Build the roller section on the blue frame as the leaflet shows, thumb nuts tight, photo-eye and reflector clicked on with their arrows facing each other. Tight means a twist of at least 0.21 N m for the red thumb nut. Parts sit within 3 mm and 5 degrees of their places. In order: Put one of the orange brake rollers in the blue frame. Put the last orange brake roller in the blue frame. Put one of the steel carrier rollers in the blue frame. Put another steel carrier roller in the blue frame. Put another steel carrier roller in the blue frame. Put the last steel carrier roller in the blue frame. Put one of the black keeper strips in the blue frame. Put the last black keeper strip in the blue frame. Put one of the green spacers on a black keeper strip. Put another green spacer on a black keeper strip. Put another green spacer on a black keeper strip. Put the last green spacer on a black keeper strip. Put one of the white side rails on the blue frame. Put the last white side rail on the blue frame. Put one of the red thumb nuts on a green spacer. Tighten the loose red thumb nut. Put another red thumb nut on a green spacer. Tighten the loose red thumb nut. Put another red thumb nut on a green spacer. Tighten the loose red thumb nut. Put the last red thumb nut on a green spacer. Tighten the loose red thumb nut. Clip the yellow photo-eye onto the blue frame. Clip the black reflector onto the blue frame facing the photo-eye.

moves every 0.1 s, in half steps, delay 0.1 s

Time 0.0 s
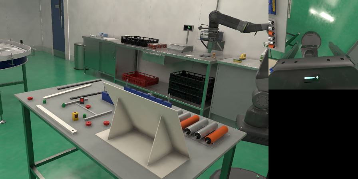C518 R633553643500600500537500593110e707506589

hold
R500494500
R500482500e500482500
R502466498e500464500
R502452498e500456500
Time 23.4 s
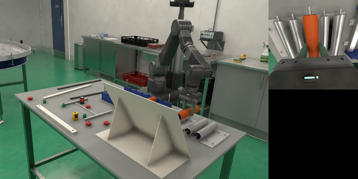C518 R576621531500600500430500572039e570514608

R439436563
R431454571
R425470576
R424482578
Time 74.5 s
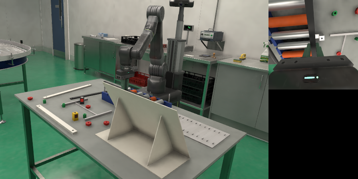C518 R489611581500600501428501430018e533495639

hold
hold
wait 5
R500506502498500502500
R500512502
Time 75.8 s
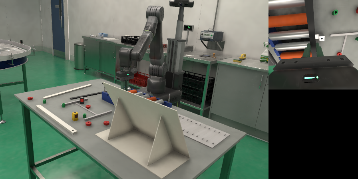C518 R488614581499600500428500430018e532496637

R500520502
R500516502
R502510502
hold
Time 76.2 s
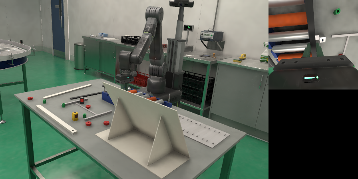C518 R488618581499600500428500430018e531497634

hold
hold
R500518502
R500536502
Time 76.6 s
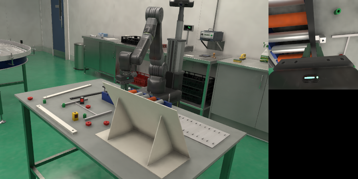C518 R488619581499600500428499430018e531497634

R500538502
R500528502500502500517
R500516502
hold
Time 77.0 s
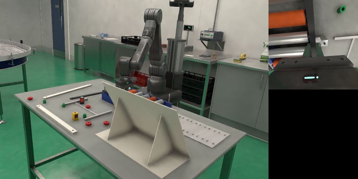C518 R488627581500600500428500431018e528500629

hold
hold
hold
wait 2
R500480502
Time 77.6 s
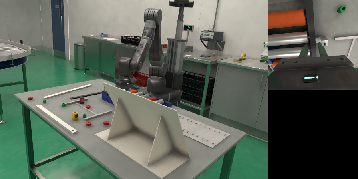C518 R488627581500600500428500431035e528500629

R498456504500502500500
R493434512500508500500
R485422521500514500500
R476430533500524500500
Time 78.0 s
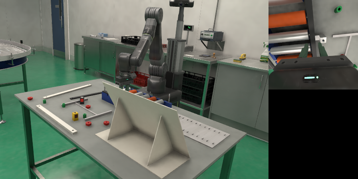C518 R487619582500600500426500433035e530497634

R468452544500530500500
R462472548500534500500
R462486550500536500500
R462496550500536500500
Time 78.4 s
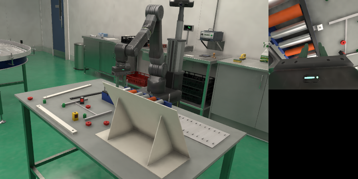C518 R480608590500600500413500450035e531493644

R462500552500536500500
R460500552500538500500
R460500550500538502500
R462500550500536502500
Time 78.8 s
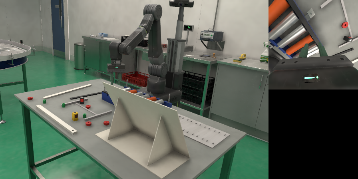C518 R472607601500600500403500476035e528493648

R462500550500536500500
R462500550500536500500
R462502550502536500500
R462502550502536500500
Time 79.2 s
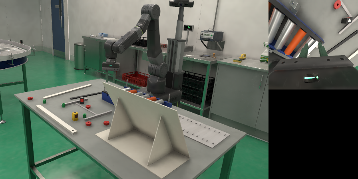C518 R463608612500600499400500504035e525493651

R462500550500536500500
R462500550500536500500
R462502550500536500500
R462504550500536502500
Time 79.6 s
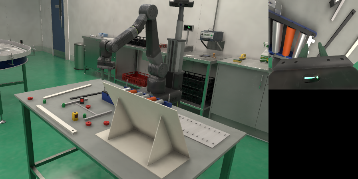C518 R454608623500600500405500531035e521493654

R462508550500536502500
R462516550502536500500
R462526548502536500500
R462544548500536500500
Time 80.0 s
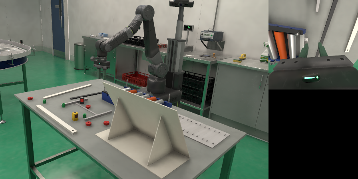C518 R446610634500600500417500556035e515495656

R466560544500532500500
R476576533500524502500
R485580521500516502500
R495564512
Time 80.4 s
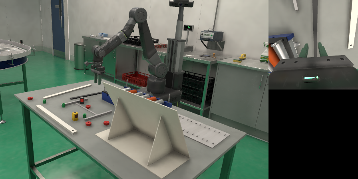C518 R438623642500600500433500574035e503500655

R500542504500502500500
R502522502
R502512500
R502504500
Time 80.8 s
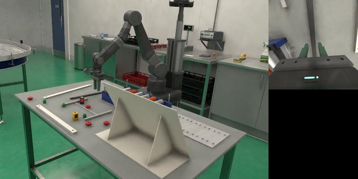C518 R437634644501600500436501576035e496504652

hold
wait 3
R504498500
hold
R504498500
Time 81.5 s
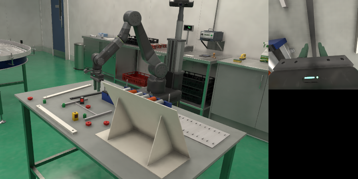C518 R437635644500600500435500576035e495505652

hold
hold
R502514500
R502528500500502502500
R502530500
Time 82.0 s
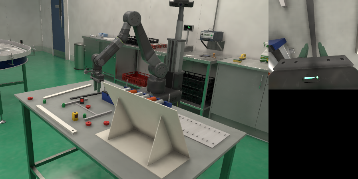C518 R437637644500600500436500577035e495505652

R502524500
R502512500
hold
hold
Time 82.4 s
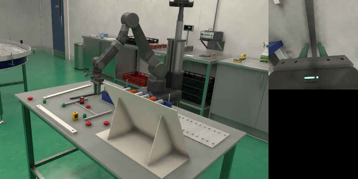C518 R437641644500600500436500577035e491508650

R502498500500500500471
hold
R502500500
hold
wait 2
